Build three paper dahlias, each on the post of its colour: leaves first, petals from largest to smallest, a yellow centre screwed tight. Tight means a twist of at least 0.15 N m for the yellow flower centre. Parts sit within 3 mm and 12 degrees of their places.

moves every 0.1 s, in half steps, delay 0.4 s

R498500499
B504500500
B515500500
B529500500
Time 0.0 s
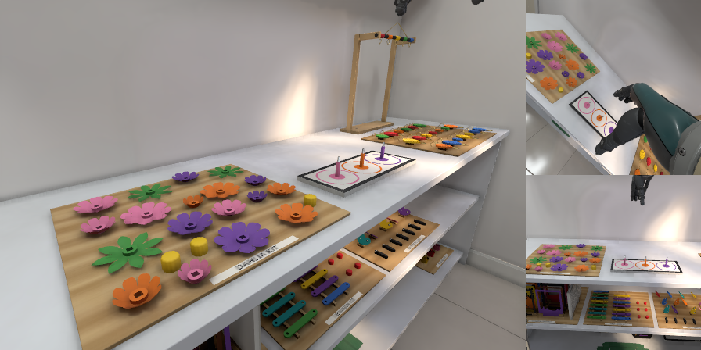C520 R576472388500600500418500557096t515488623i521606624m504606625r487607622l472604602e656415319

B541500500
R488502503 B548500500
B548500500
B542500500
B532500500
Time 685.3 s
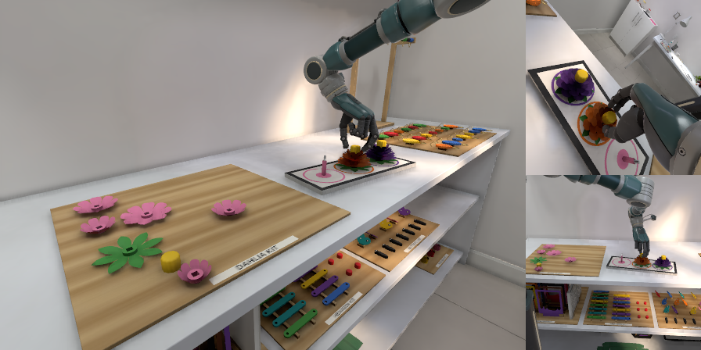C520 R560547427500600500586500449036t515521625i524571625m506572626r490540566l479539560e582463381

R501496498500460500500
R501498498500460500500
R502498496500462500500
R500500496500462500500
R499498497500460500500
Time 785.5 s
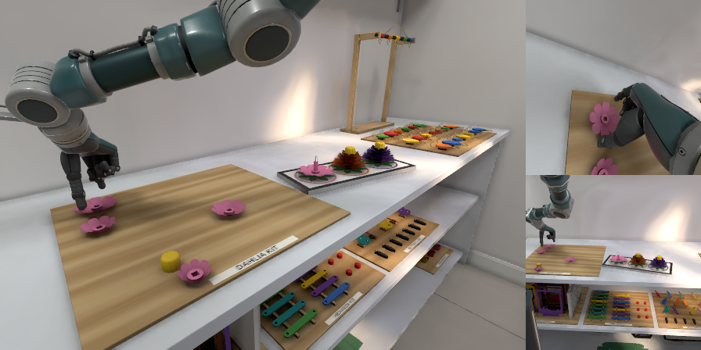C520 R411556371500600499482500598055t515499625i515595626m506543574r490541566l479539559e497483349

R502508496t499484499i499517499m500500502
R502510496
R501510498
R501508498i500502499
R500506496
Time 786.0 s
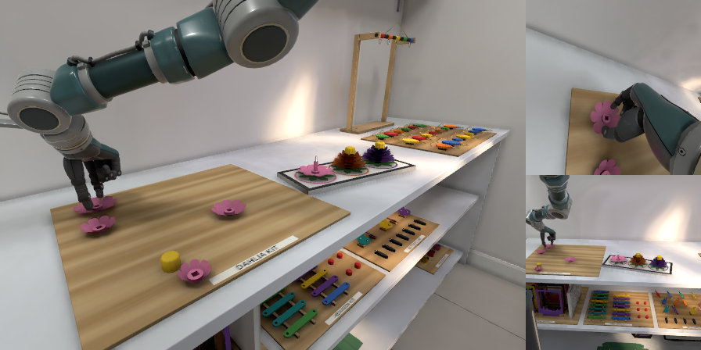C520 R411558372501600500483500599042t515508625i515587627m506544574r490540565l479539559e495483347

R502504496
R501502498
hold
R501500498
hold
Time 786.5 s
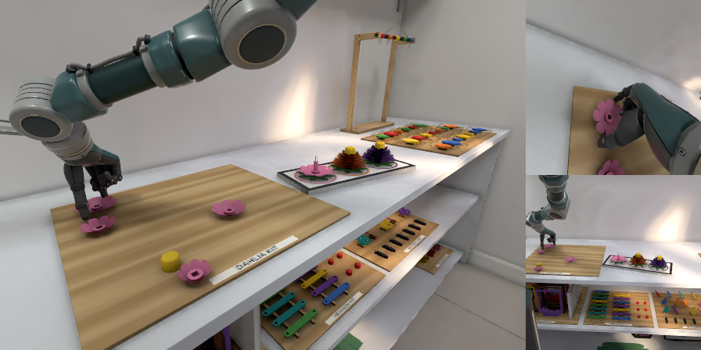C520 R411561372501600500483500599056t515498625i515595625m506544574r490541566l479539559e495484345

R502498496
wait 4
R503498497
hold
hold
Rt500499500i500499500
Rt500504500i500494500
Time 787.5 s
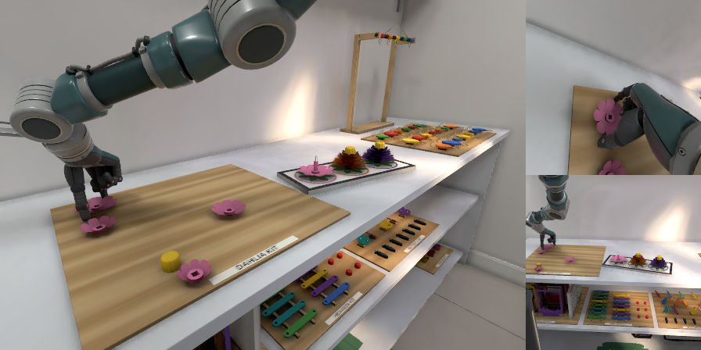C520 R411561372501600500483500599056t515498625i515595625m506544574r490541566l479539559e494484345

Rt500504500
Ri500495500
Rt500503500i500494500
Rt500503500i500494500
Rt500503500i500495500
Rt500503500i500495500
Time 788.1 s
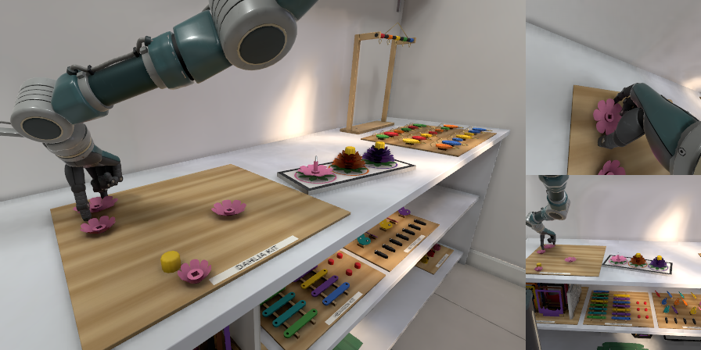C520 R411561372501600500483500599051t515501625i515590625m506544574r490541566l479539559e495484345

Rt500502500i500496500
Rt500503500i500496500m500500497r500500497l500500498
Rt500504500i500496500
Rt500505500m500500497l501500497
Ri500496500m500500497r500500497
Ri500495500l500501498
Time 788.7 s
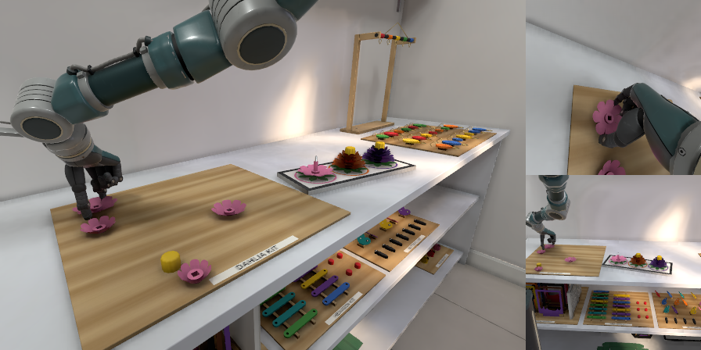C520 R411561372501600500483500599045t515503625i515583625m506544573r490541566l479539559e495484345

hold
hold
hold
hold
hold
hold
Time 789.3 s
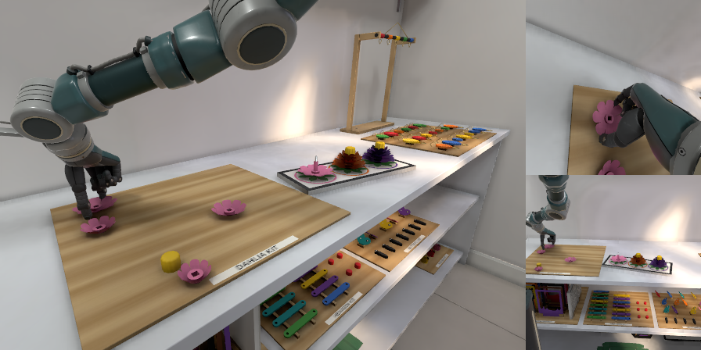C520 R411561372501600500483500599043t515505624i515582625m506544569r490541561l479540555e495484345

R501498498
R501496498
R501492498
R501490498
R503484499
R503476499
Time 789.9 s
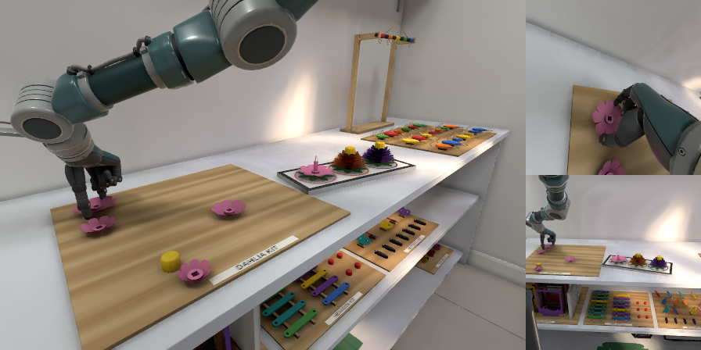C520 R411561372501600500483500599043t515505624i515581625m506544569r490541561l478540555e495484345

R504468500e507490523
R511464500
R525460507500502500500
R540458509500502500500
R553458515
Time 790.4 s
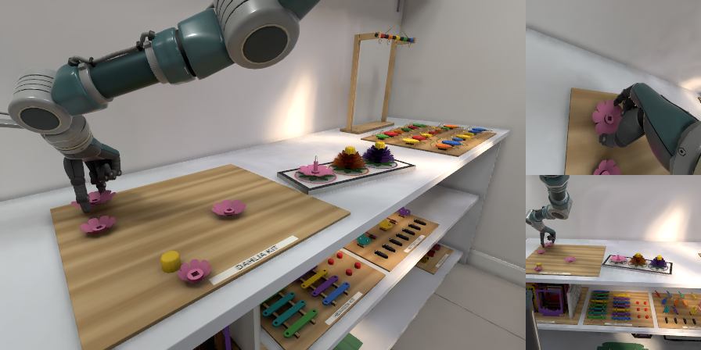C520 R411557372501600500483500599043t515505624i515581625m506544569r490541561l478540555e496484347

R562462519
R571468523500502500500
R579474525e571494552
R587480526
R591488528499502497500
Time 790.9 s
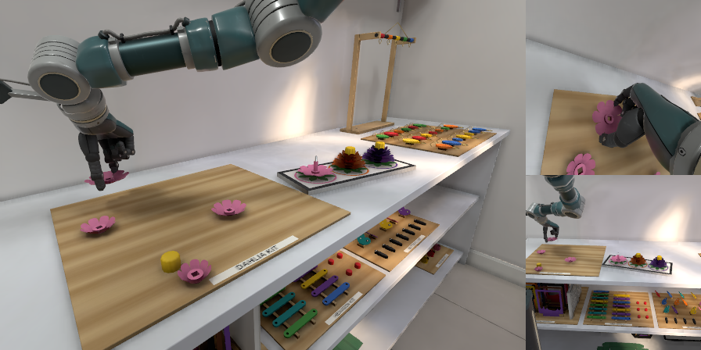C520 R423545376500600500484500599042t515505624i515581625m506544569r490541561l478540555e509483362

R591496528t499504500i501497500m500500499r500501499
R589498527
R589500527500502500500e580484532
R588500529
R588500529501502498500
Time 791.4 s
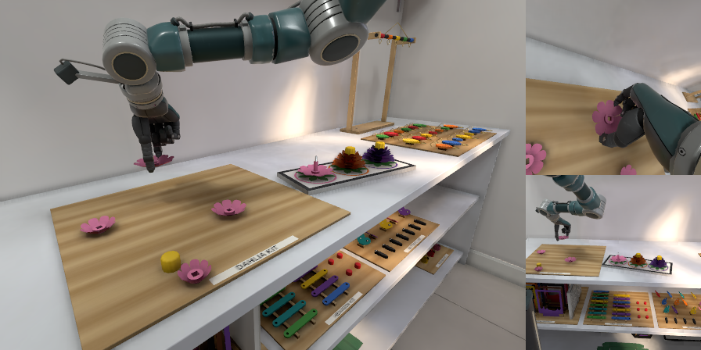C520 R443541382500600500485500599042t515505624i515581625m506544569r490541561l478540555e526482372

R588500529
R588500529498502499500
R590498530
R592498529500502500500e580454512
R590500530501504498500
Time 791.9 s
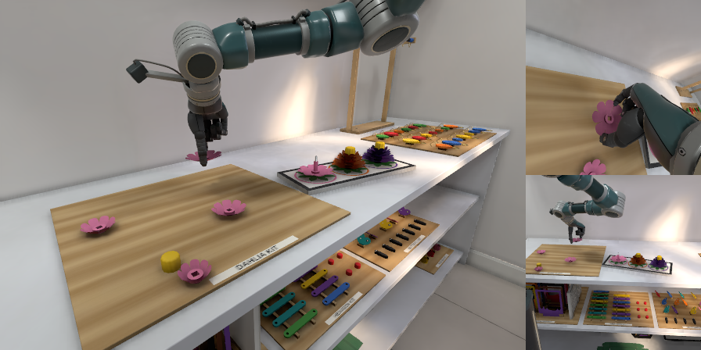C520 R469541391501600500487500599042t514506624i515581625m506544568r490542560l478540555e553477380

R590502530t501503501
R588500529
R588500529500502500500
R586500528
R581500525500502500500
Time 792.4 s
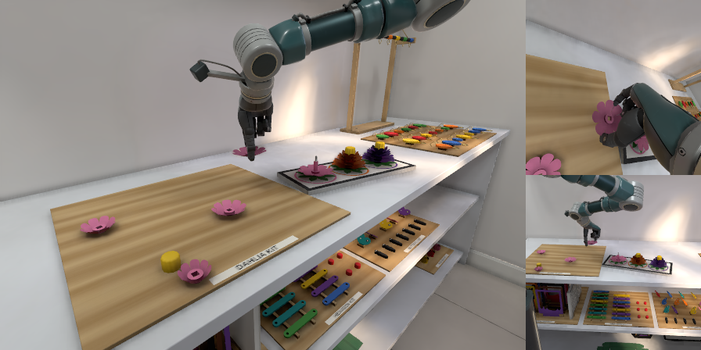C520 R494542399501600500489500599042t514506624i515581625m506544568r490542560l478540555e574466383

R573500524
R563502520
R556502517500502500500
R549506513
R541506512
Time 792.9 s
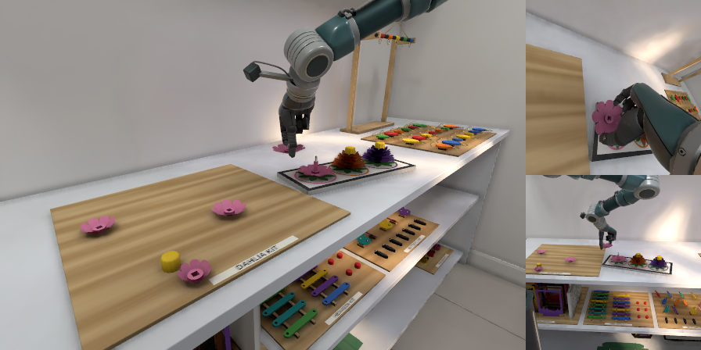C520 R516542407501600500491500600041t515506625i515581625m506544568r490542560l478540555e590451381

R533506509
R525504507
R516504503
R510502502
hold
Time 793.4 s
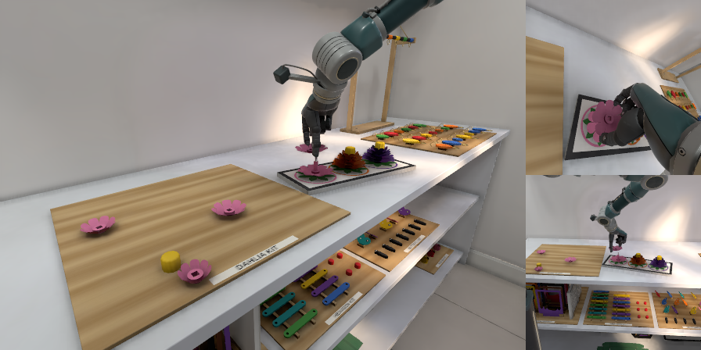C520 R527544411501600500492501600041t515506625i515580625m506544568r490542560l478540555e594445380

hold
R500498496
hold
hold
hold
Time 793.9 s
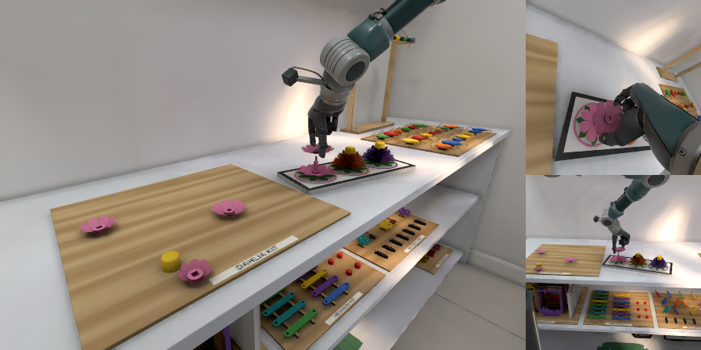C520 R531544412501600500492500600041t515506625i515580625m506544568r490542560l478540555e596442380

hold
R498500499497500503500t501503500
R498502499494500504500
R498504499495500502500
R499504497
R499506497
R502508496
R502508496
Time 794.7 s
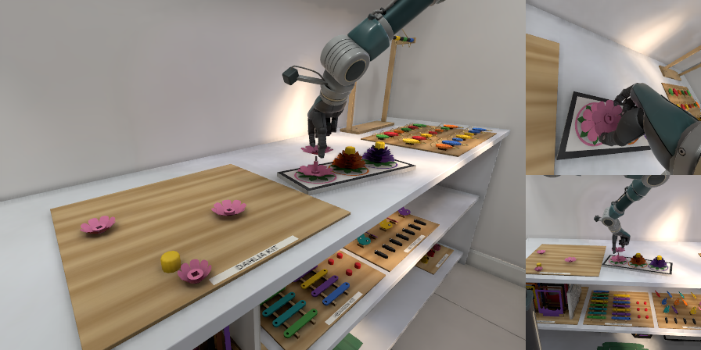C520 R530545412500600497491503600041t515506625i515580625m506544568r490542560l478540555e596442379

R502508496
R501508498
R501506498
R501506498
R502504496
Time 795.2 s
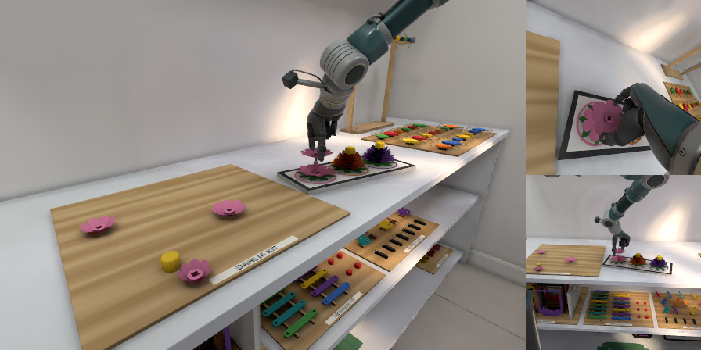C520 R530547412500600496491504600041t515506625i515580625m506544568r490542560l478540555e595443380

R500502496
hold
hold
R501498498
hold
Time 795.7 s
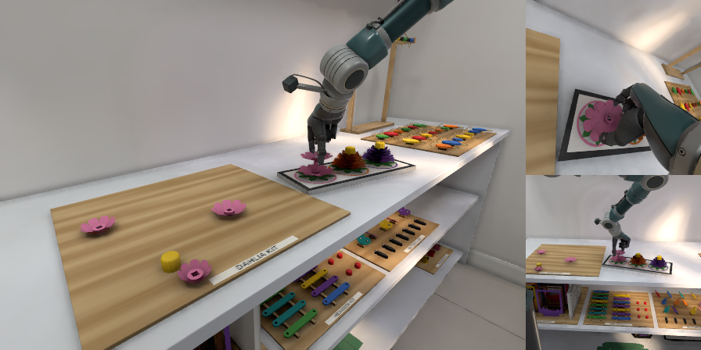C520 R530549412500600496492504600041t515506625i515580625m506544568r490542560l478540555e595445380

R501498498500498500500
R501500498
hold
R501502498
R499502497
R499502497
R501502498
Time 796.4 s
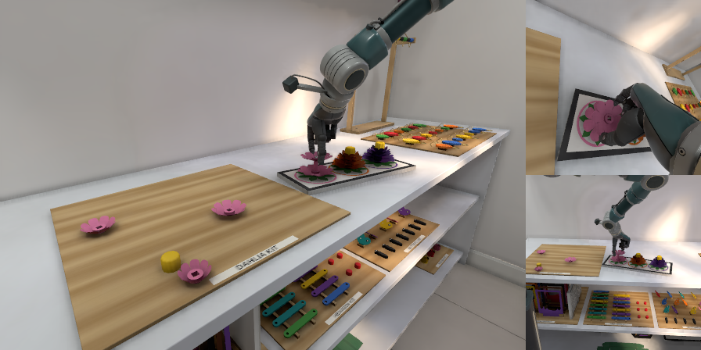C520 R530549412500600496491504599041t515506625i515580625m506544568r490542560l478540555e595445380

R502502496
R502504496
R499504497
R499506497
R501508498
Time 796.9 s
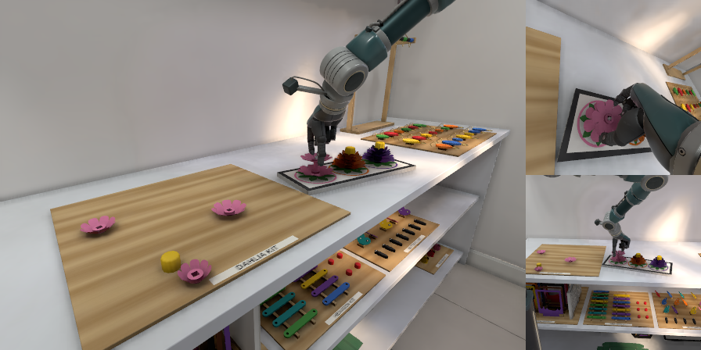C520 R530550412500600496491504599041t515506625i515580625m506544568r490542560l478540555e595445380

R501510498
R499510497
R499508497
R501508498
R501508498
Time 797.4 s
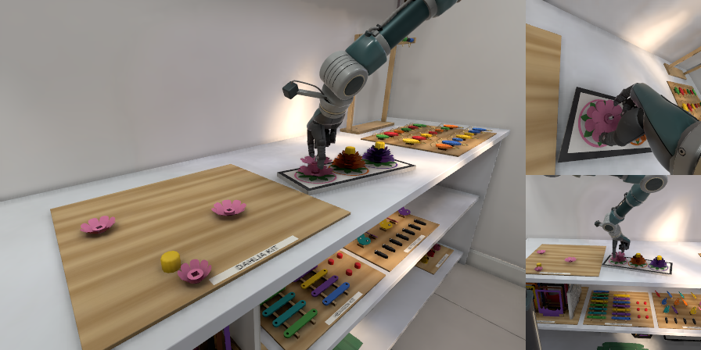C520 R530553412500600496491504599041t515506625i515580625m506544568r490542560l478540555e594447380

R502508496
hold
hold
hold
hold
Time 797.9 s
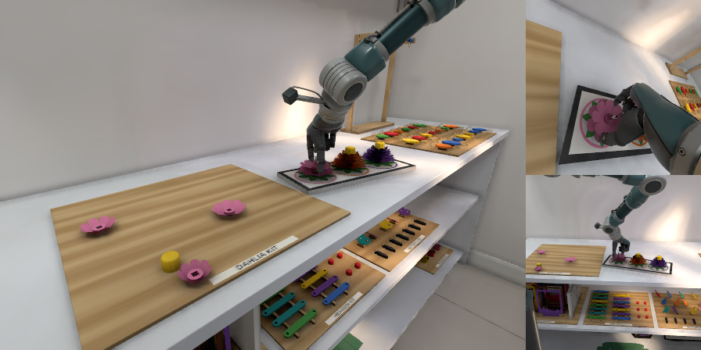C520 R530555412500600496491504599041t515506625i515580625m506544568r490542560l478540555e593449380

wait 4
Rt500502500i500498500
Rt500501500i500499500
Rt500499500i500501500
Rt500498500i500502500
Rt500498500i500503500
Rt500497500i500503500
Rt500492500i500509500m500500501r500500501l500500501
Rt500488499i500516499m500500504r500500502l500500502
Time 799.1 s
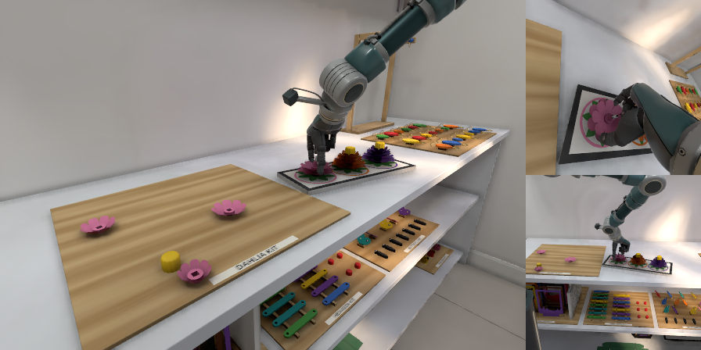C520 R530555412500600496491504599042t515505625i515581625m506544568r490542560l478540555e593449380

Rm500500505l501499503
Rt500497500i500505500m500500504r500500502
Rt500502500r499500502l500499502
Rt500505500m500500501
Ri500499500m500500501r500500502l500500501
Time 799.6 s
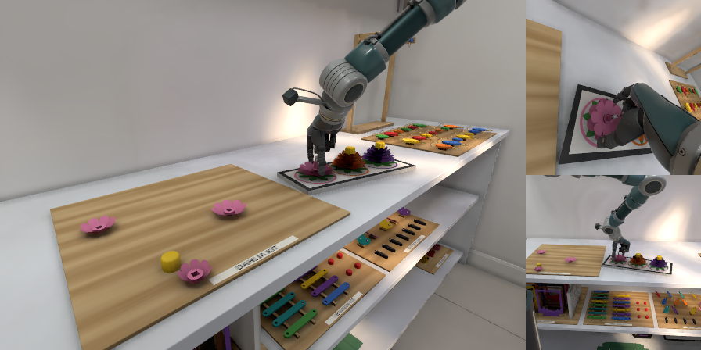C520 R530555412500600496491504599059t515495625i515594625m506544570r490541562l478540557e593449380

Rt500502500
Rr500499501
Rr500499501
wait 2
R499496497
R499494497
R501490498
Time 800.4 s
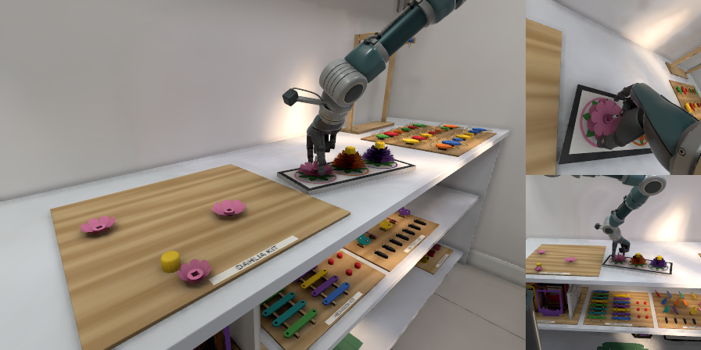C520 R530555412500600496491504599057t515498625i515596625m506544574r490540566l479539559e593449380

R501486498
R501476498
R501466498
R499460497
R501462498
R499476497
